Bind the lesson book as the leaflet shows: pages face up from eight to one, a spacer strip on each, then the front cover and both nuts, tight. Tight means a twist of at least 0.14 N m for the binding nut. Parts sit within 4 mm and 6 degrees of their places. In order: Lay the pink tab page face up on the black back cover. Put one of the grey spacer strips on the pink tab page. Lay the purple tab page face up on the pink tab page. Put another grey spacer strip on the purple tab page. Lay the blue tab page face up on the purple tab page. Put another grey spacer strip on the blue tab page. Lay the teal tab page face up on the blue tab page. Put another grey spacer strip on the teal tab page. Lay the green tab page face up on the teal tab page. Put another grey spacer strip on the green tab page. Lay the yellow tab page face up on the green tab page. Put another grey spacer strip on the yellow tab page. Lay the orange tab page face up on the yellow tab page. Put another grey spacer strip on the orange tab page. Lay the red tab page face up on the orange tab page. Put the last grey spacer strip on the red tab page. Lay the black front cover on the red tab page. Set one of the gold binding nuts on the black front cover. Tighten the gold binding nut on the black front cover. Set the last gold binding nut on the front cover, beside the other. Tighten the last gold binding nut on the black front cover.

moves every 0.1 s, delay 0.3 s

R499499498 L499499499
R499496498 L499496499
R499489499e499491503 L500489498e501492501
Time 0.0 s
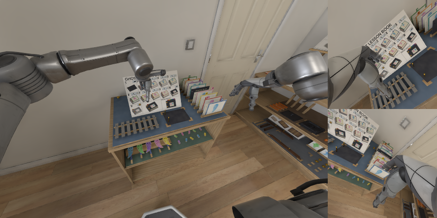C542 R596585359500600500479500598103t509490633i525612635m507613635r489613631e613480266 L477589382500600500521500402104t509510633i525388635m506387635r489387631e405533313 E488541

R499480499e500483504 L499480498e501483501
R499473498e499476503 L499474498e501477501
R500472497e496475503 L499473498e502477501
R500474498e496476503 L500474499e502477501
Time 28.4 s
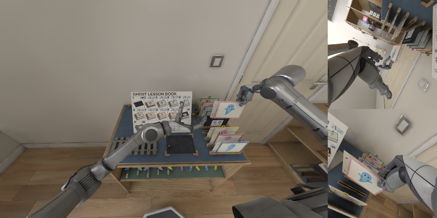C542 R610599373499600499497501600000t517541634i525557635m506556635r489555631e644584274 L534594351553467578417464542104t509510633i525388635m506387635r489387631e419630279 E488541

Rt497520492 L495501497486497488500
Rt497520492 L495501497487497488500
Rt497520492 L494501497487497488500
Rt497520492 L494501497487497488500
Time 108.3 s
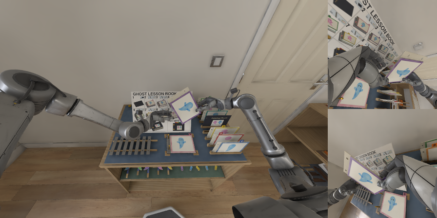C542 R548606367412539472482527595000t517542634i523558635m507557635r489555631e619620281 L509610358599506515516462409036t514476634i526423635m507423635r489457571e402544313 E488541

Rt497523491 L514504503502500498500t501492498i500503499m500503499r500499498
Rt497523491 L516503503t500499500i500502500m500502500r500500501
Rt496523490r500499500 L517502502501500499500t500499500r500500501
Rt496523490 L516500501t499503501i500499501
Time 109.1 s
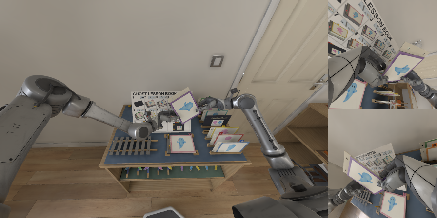C542 R548606367412539472482527594000t517542634i523558635m507557635r489556631e619620280 L519612361599504514515464408029t515471634i526426636m507426635r489457571e409549316 E488541

Rt496523490 L504499499t500496499i500503499m500501499r500500499
Rt496523490i499484493 Lt500500501i500502500m500501500r500500499
Rt495523490 L500499499t499500500i500501500m500500501
Rt495523490m499496498 Lt500496499i500502500m500502500r500500499
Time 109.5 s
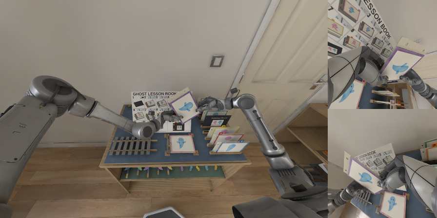C542 R548606367412539472482527594000t517542634i523558635m507557635r489555631e619620280 L523612361599504515515463408027t515470634i526428636m507427635r489457572e413550317 E488541

Rt495523490i496487495 Lt500500499i500501500m500502500r500500501
Rt496524490i495489495 Lt500500501i500501500r500500501
Rt496524490i496488495m500496498 L499499498t500499501i500504500m500504500
Rt495523490i497486494 Lm500504500
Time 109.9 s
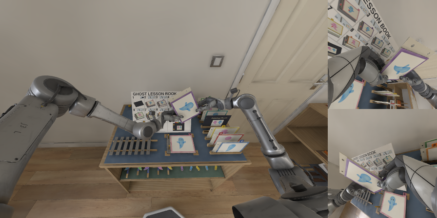C542 R548606367412539472482527595000t517541634i527556635m506557635r489557631e619620281 L523612362599504515515464408023t515468634i526430635m507428635r489457571e413550318 E488541

Rt495523490 Lt501495500i500505500m500504500
Rt495523490 Lt501495500i500505500m500504500
Rt495524490i496488494 Lt501495500i500505500m500504500
Rt495524490 Lt501496500i500505500m500505500
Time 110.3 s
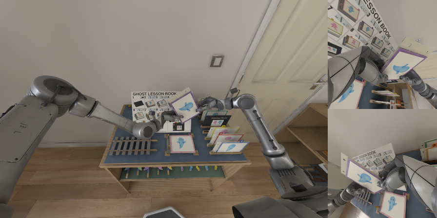C542 R548606367412539472482527594000t517541634i527557635m506557635r489557631e619620280 L523612361599504515515464408016t516466634i526434635m507433635r489457571e413550318 E488541

Rt495524490 Lt501496500i500505500m500505500
Rt495524490i496487494 Lt501495500i500505500m500505500
Rt495523490 Lt500500499i500504500m500505500
Rt495523490 Lt501494498i499503499m500502499
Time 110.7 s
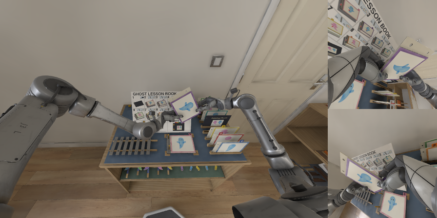C542 R548606367412539472482527595000t517541634i526557635m506557635r489557631e619620280 L523612361599504515515464408005t517461634i526440636m507438635r489457571e413550318 E488541

Rt495523490 Lt502481493i498508496m499506496r500500497
Rt495523490 Lt504470487i497512494m499510493
Rt495523490 Lt504469486i496514494m499513493r500500497
Rt495523490 Lt503470486i496515493r500500497
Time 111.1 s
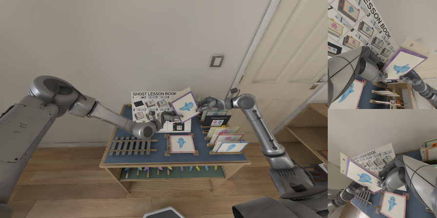C542 R548606367412539472482527595000t517541634i526557635m506557635r489557631e619620280 L523612361599504515515464408002t517461635i526443636m507442636r489457571e413550318 E488541

Rt495523491i496486494 Lt503471486i496515493r500500497
Rt495523491 Lt503471486r500500497
Rt495523490 Lt503471486r500499497
Rt495524490 Lt503471487m499513493r500499497
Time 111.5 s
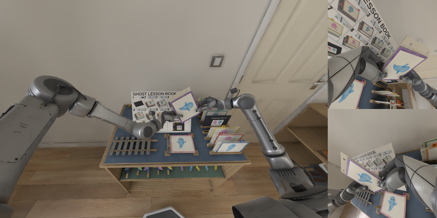C542 R547606367412539472482527595000t517541634i526557635m506557635r489556631e619620280 L523612361599504515515464408000t517458634i526443635m507441635r489457567e413550318 E488541

Rt496518494i497490496m500497499 Lt503471487r500499497
Rt498506499i499496499m500499500r500499500 Lt503471486
Rt500499500i501500500m500501500r500501500 Lt503471486r500499498
Ri500501500 Lt503471486
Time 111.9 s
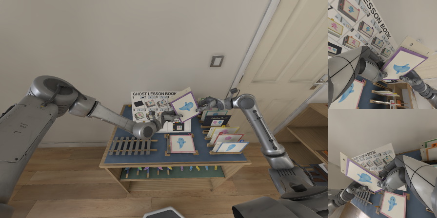C542 R547606367412539472482527595000t517541634i526556635m506557635r489557631e619620280 L523612361599504515515464408000t517458634i528443635m507441635r489456563e413550318 E488541

Rt500500499r500501500 Lt503471486r500498499
Rt500500499i500501500m500501500r500502500 Lt504471486
Rt500498500i500503500m500503500r500503500 Lt504471486
Rt499494500i500509499m500508500r500509500 Lt504471487i494515493
Rt499491500i499511500m500511500r500509500 Lt504471487
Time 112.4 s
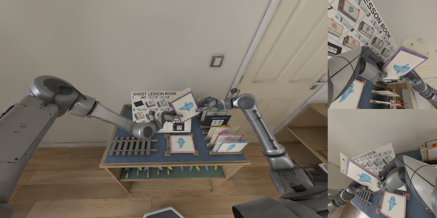C542 R548606367412539472482527594003t517538634i526558636m506558635r489557631e619620280 L523612361599504515515464408000t517458634i528443635m508441635r489454561e413550318 E488541

Rt499494500r500509500 Lt504471487
Rt500498500 Lt504471487
Lt504471487
Ri500501500 Lt504471487
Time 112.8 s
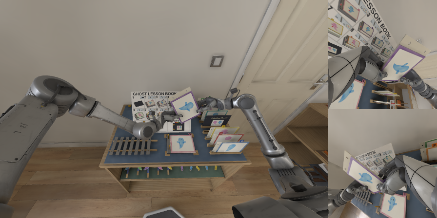C542 R548606367412539472482527594017t516533634i526566635m506566635r489566631e619620280 L523612361599504515515464408000t517457634i525442635m507442634r489453560e413550318 E488541

Lt503471487
Lt503471487
Lt503471487
Lt503471487
Lt503472487
R502498500 L496501498t503472487m498512494
R505496501 L493503497t503472487
R509494502 L493505496499499499500t503472487
R511493503 L495505495497498497500t503472487
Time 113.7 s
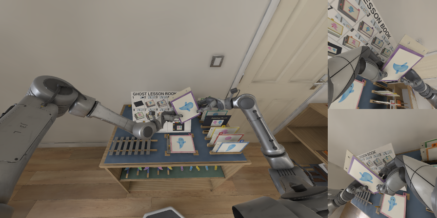C542 R548606367412539472482527594023t515531634i525571635m506570635r489571631e619620280 L523612361599504515515464408000t517457634i524442636m507442634r489453560e413550318 E488541

R515492503 L498504493495496496500t503472486i497517492m500511494
R519491503 L502503492494495495500t502472487
R523491500501500497500 L504503491493494494500t502472487
R526492495502500494500 L505504491493493493500t502472487i498518492
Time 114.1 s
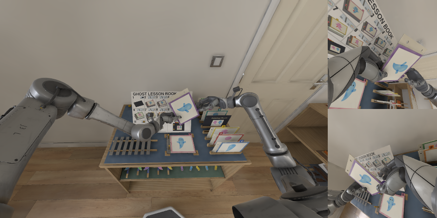C542 R551605369412539472482527594023t515531634i525571635m506570635r489571631e620619281 L521614361599503516516461409000t517457634i524442636m505443634r489453560e411552317 E488541

R525494488503500490500 L506504488491493493500t502472487
R523497482504500488500t500501500i500498500m500499500r500499500 L507505487490492492500t502472487
R521498479504499487500i500499500m500501500r500498500 L507506486489491491500t501472487i494516493
R521499478504499486500t500507499i499496499m500498500r500498500 L507506487489490491500t501472487i494515493m500513493
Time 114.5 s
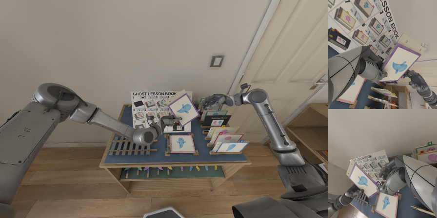C542 R560602369414542473483527595023t515531634i525571635m506570635r489571631e625614280 L522616358597497524520452415000t517457634i525441636m506442634r489453560e412557317 E488541

R521500478504499486500t500500501i500499500m500499500r500499500 L507506487489490491500t501472487i495516493
R521500477505500486500t500501500i500499500m501500500 L507505487489490491500t501472487i496518492m500512494
R521500477505500486500t501509497i499494498m500497499 L507505486488490490500t501472487i496517492e510519499
R520500477504499486500t500501500i500499500m500499500 L508505486488491490500t501472487i496517492
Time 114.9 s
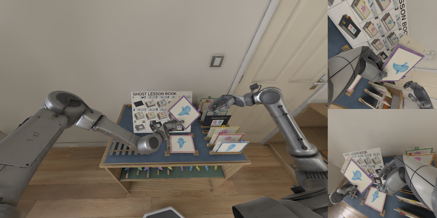C542 R570602362423559475487524596020t516533634i525569635m506570635r489569631e632608274 L525618354593490537523437426000t517457634i525442636m506442635r489453560e414564317 E488541

R521500478504499486500t500503500i500499500e509490482 L508505487489491491500t501472487
R520500478504499486500t500507498i500497499m500499499 L508505487489490491500t501472487i494515493m497513493
R520499477504499486500t499497501i500502501m500500501 L508505487489490491500t501472487i496516493
R520499477504499485500 L508505486488490491500t501472487i497517492m498512493
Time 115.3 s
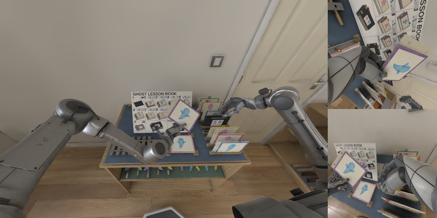C542 R580603353436574480492519598011t517538633i524564634m507567635r489569631e638604264 L528621350585486551522422441000t517457634i527443635m508441635r489453560e418572317 E488541

R520500477504499485500m500501501 L508505486488490491500t501473487i497518492
R519501477504500486500 L508505486489490490500t501472487
R519503479504500486500 L508505487489490490500t501472487i494515493
R519504481504499486500 L507505487489491491500t501472487
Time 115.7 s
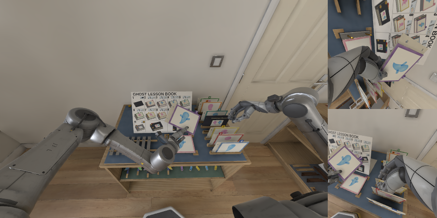C542 R588604346450585484494515599012t517538633i525565635m507568635r489569631e642600255 L531623346577485563519413455000t517457634i526442636m506442635r489453560e422581315 E488541

R518508484504499486500 L507505488489491491500t501472487i495516493
R517511487504499486500 L507507489489491491500t501472487
R514514491504500487500 L506510491489491492500t501472487m500511494
R512516494503500488500 L504512493491492493500t501472487
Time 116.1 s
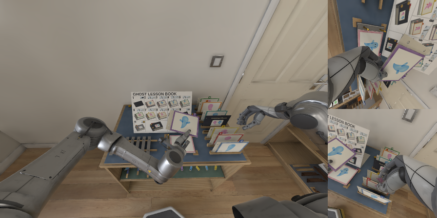C542 R599606337471595491497509600017t516534634i525567636m507568636r489569631e643598245 L534626342564487576511404475000t517457634i525442635m506442634r489453560e427590313 E488541

R510519496503500490500 L502514495492493493500t501472487
R508520497503500491500 L502515496493494494500t501472487
R506520498502500493500 L501516497493495495500t501472487
R503519499502500495500 L500515498494495495500t501472487
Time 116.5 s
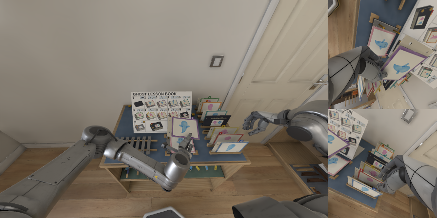C542 R606612334488599496498504600018t516534634i525567636m507568636r489569631e642600237 L536630339552493585502400490000t517458634i528443635m508441635r489453560e431599309 E488541

R501517499501500497500 L499513498495496496500t501472487
R500514498 L499511498496497497500t502472487
R499510498 L500508498497498498500t502472487
R499507498 L500505499498498498500t502472487
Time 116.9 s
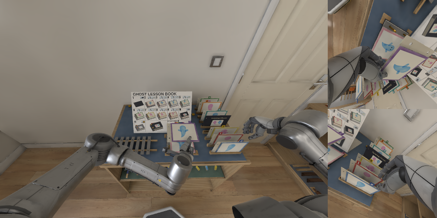C542 R610621334499600499498501600018t516534634i525567636m507568636r489569631e640603233 L536637338545498589494400500000t517458634i528443635m508441635r489453560e432606305 E488541

R499503499 L499502499t502472487
Lt502472487
L499499499t502472487
Lt502472487
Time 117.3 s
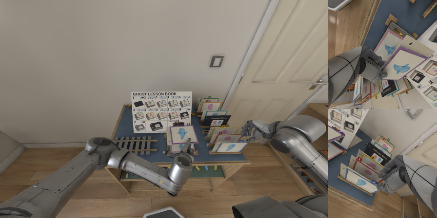C542 R610626334500600499498501600018t516534634i525567636m507568636r489569631e638606231 L536641338541500591490401505000t517458634i528443635m508441635r489453560e433609303 E488541

Lt502472487
L499501499500501499500t502472487
L499503499499501498500t503472487
L499505499499501497500t503472487i493516492
L499505499499502496500t503472487
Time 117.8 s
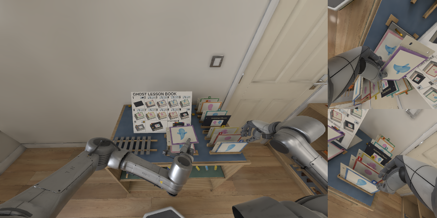C542 R610626334500600500498500600018t516534634i525567636m507568636r489569631e638606231 L536642338541500591490401505000t517458634i528443635m508441635r489453560e432609303 E488541

L499505499499502496500t503472487
L499506499499502497500t503472487i501519491m498510495
L499506498499502497500t502472487
L499506498499502497500t502472487i503518492
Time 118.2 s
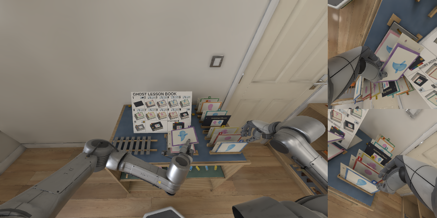C542 R610626334500600500498500600018t516534634i525567636m507568636r489569631e638606231 L536644338543500590485401507000t517457634i520442635m507443634r489453560e430610302 E488541

L499506499499501498500t502471487
L500505499t501471487
L500504499t501471487
L500503499t501471487
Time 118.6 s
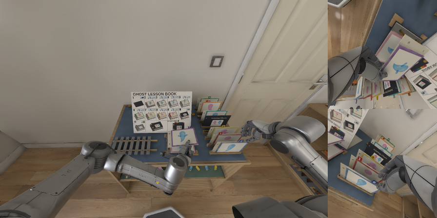C542 R610626334500600500498500600018t516534634i525567636m507568636r489569631e638606231 L536647338545500589482402509000t517458634i518443635m506443634r489453560e428611301 E488541

Lt500471487
Lt500471487
Lt499471487
Lt499471487i503518492
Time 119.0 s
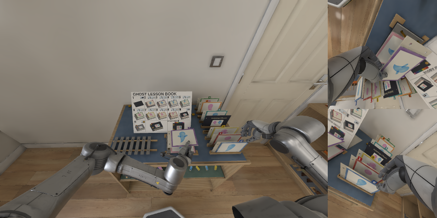C542 R610626334500600500498500600018t516534634i525567636m507568636r489569631e638606231 L536649338545500589482402509000t517458634i518443635m506442634r489453560e428612300 E488541

Lt499471487
L499497499t498471487
L499496499t498470486
L499496499t497471486i503519491
L499497499501499500500t497471486
L499499499t497471487i502518492
L499500499501498501500t496471486i500515493
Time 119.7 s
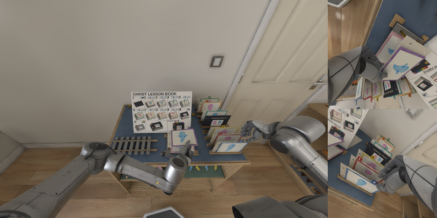C542 R610626334500600500498500600018t516534634i525567636m507568636r489569631e638606231 L536648338545500589482402509000t517458634i518443635m506443634r489453560e428612300 E488541

L499501499t496471487i501517493
L499501499501499501500t496471487i501517492
L499501499501499500500t495471486i498513494
L499500499501499500500t495472487i500516493
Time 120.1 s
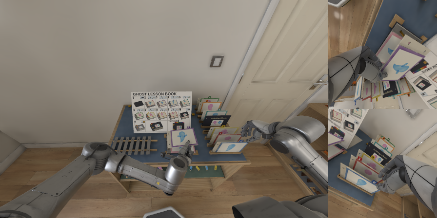C542 R610626334500600500498500600018t516534634i525567636m507568636r489569631e638606231 L536648338544499590482402508000t517458634i520443635m506443634r489453560e429612300 E488541

L499500499501499500500t495472487i501518492
L499499499t495472487i498514494
Lt495471486i496506497
Lt495470486i496504498
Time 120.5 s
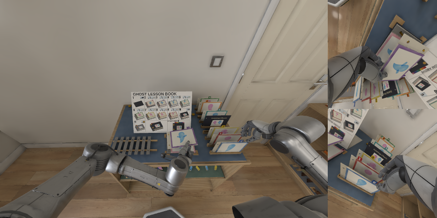C542 R610626334500600500498500600018t516534634i525567636m507568636r489569631e638606231 L536648338542498591483402506000t517458634i526443635m506443634r489453560e430613300 E488541

Lt495472487i496511495
Lt494473488i496513495
Lt494475489
Lt493478490i497512495m500510495
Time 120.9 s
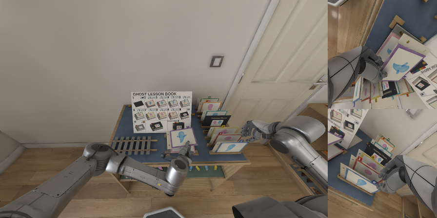C542 R610626334500600500498500600018t516534634i525567636m507568636r489569631e638606231 L536648338542498591483402506000t517457633i526442636m506442635r489453560e430613299 E488541

L499498499500501501500t493479492i498511496m500508496
Lt493481492i498510496
L499497499499501501500t493481493i498509497
L500497499499501501500t493482493m499507497
L500497499t493483493
L499498499500501501500t493483493m499506497
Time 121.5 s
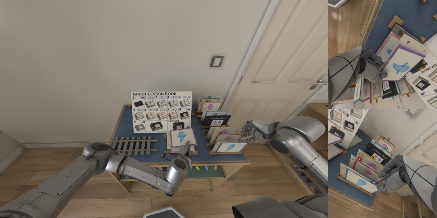C542 R610626334500600500498500600018t516534634i525567636m507568636r489569631e638606231 L536648338543499590484401506000t517458634i527442636m507442635r489453560e430613300 E488541

L499497498t493483494i497508497
L499498499500500501500t494483493
Lt494483493
Lt494483493i498509496
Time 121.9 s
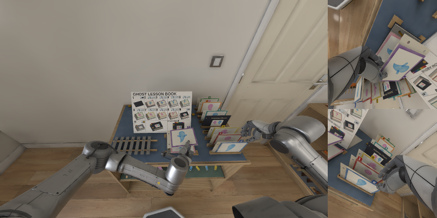C542 R610626334500600500498500600018t516534634i525567636m507568636r489569631e638606231 L536648338544500590486401508000t517458634i527442636m507442635r489453560e430611301 E488541

Lt494484494m500505498
Lt494484494
Lt494484494
Lt494484494
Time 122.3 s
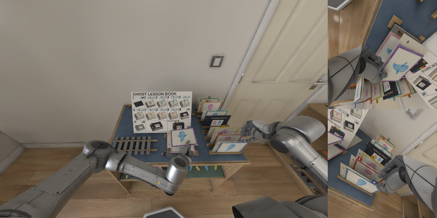C542 R610626334500600500498500600018t516534634i525567636m507568636r489569631e638606231 L536647338544501590486401508000t517458634i526442636m506442635r489453560e430611301 E488541

Lt494484494
Lt494484494
Lt494484494
Lt494484494
Lt494484494
Lt494484494
Lt494484494
Lt494484494
Lt494484494
Lt494484494
Lt494484494
Lt494484494
Lt494484494
Lt494484494
Lt494484494
Lt494484494
Lt494484494
Lt494484494
L499500499500501500500t494484494
L499501499500501501500t494484494
L499502499t494484494
L499502499t494484494
L499503499t494484494
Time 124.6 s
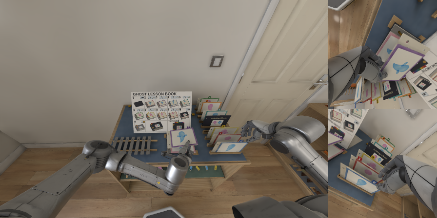C542 R610626334500600500498500600018t516534634i525567636m507568636r489569631e638606231 L536648338545501589487401508000t517458634i526442635m507442635r489453560e430611301 E488541

L499504499t494484494
L499504499t494484494
L500503499t494484494
L500503499t494484494
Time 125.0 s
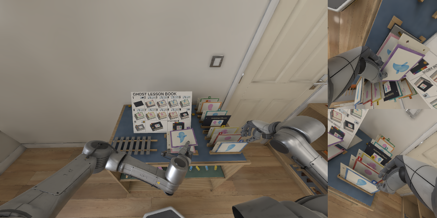C542 R610626334500600500498500600018t516534634i525567636m507568636r489569631e638606231 L536649338545501589487401508000t517458634i526442635m507442635r489453560e430611301 E488541

Lt494484494
Lt494484494
Lt494484494
Lt494484494
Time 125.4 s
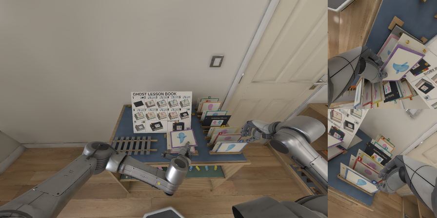C542 R610626334500600500498500600018t516534634i525567636m507568636r489569631e638606231 L536651338545501589487401508000t517458634i526442635m507442635r489453560e430612300 E488541

Lt494484494
L499500499501500499500t494484494
L498501499500500498500t494484494i498510496
L498502499500500497500t494484494
L498502499500500496500t494484494
L498503499500500496500t494484494i497509497m499506497
L498503499500500496500t494484494i497508497
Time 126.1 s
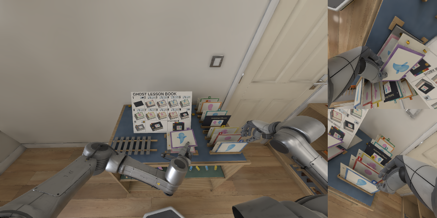C542 R610626334500600500498500600018t516534634i525567636m507568636r489569631e638606231 L536652338545501589486401508000t517458634i527442635m507442635r489453560e429613300 E488541

L498503499500500496500t494484494
L498503499500500496500t494484494
L497503499501500496500t494483494
L497502499t495483494m500506497
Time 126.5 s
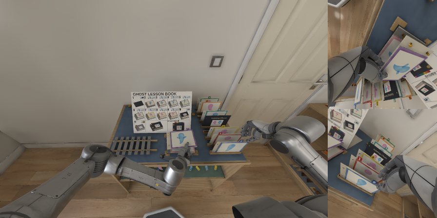C542 R610626334500600500498500600018t516534634i525567636m507568636r489569631e638606231 L536653338545499589481402508000t517459634i527443635m506442635r489453560e428615298 E488541

L497501499500500498500t495483493
Lt495482493
Lt495482493
Lt495482493
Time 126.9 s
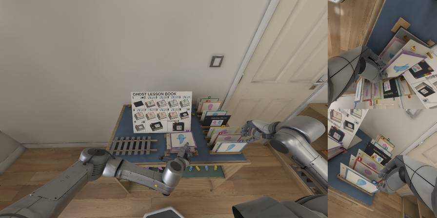C542 R610626334500600500498500600018t516534634i525567636m507568636r489569631e638606231 L535654338545496589476403508001t517459634i526444635m506442635r489453560e426617296 E488541

Lt495484494i498506497m500505497
Lt498493498i499503499m500502499
Lt500501500i500500501m500500501
Li500499500m500499500
hold
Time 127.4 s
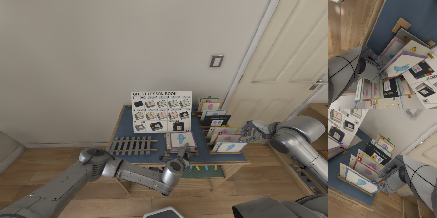C542 R610626334500600500498500600018t516534634i525567636m507568636r489569631e638606231 L535654338545496589475403508001t517459634i526444635m507441635r489453560e426617296 E488541

Lt500500499i500499499m500499499
Lt500502500i500498500m500498500
Lt500503500i500497500m500497500
Lt500502500
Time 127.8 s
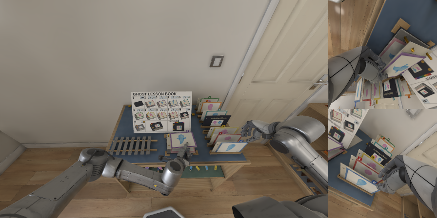C542 R610626334500600500498500600018t516534634i525567636m507568636r489569631e638606231 L535654338545496589475403508004t517461634i526442636m507440635r489453560e426617296 E488541

Lt500500499i500499500
Lt500499500
hold
hold
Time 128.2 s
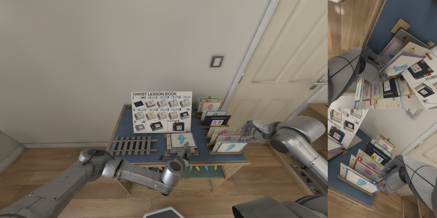C542 R610626334500600500498500600018t516534634i525567636m507568636r489569631e638606231 L535654338545496589475403508010t516464634i526439635m507437635r489453560e426617296 E488541

L500499496
L500499493
L500499491
L500499490
L500499488
L500499488
